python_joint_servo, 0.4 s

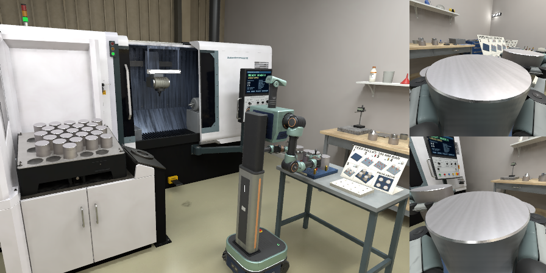R joints -10 0 100 88 -45 1, 535 -71 181, 71 70 -2, 70 -71 0, 78, tips 0 -51 144, 12 44 145, -12 44 146. L joints -9 -2 98 89 -45 -2, 535 61 180, 71 -70 0, -70 -71 0, 77, tips 0 51 144, 12 -43 145, -12 -43 146. Torso joints 810. Base. Camera -1496 -1546 926, 51 83 -25, 85 -52 2
right.servo_j([-0.166, -0.006, 1.737, 1.538, -0.783, 0.010])
right.gripper.move(0.078)
right.move_thumb(0.000, -0.051, 0.144)
right.move_index(0.012, 0.044, 0.145)
right.move_middle(-0.012, 0.044, 0.146)
left.servo_j([-0.163, -0.040, 1.718, 1.548, -0.788, -0.027])
left.gripper.move(0.077)
left.move_thumb(0.000, 0.051, 0.144)
left.move_index(0.012, -0.043, 0.145)
left.move_middle(-0.012, -0.043, 0.146)
torso.move(0.810)
base.move(0.000, 0.000, 0.000)

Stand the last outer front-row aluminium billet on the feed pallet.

right.servo_j([-0.160, -0.004, 1.697, 1.540, -0.790, -0.021])
right.gripper.move(0.063)
right.move_thumb(0.000, -0.013, 0.139)
right.move_index(0.012, 0.018, 0.142)
right.move_middle(-0.012, 0.018, 0.143)
left.servo_j([-0.162, -0.036, 1.680, 1.560, -0.786, -0.063])
left.gripper.move(0.062)
left.move_thumb(0.000, 0.013, 0.139)
left.move_index(0.012, -0.016, 0.142)
left.move_middle(-0.012, -0.017, 0.142)
torso.move(0.812)
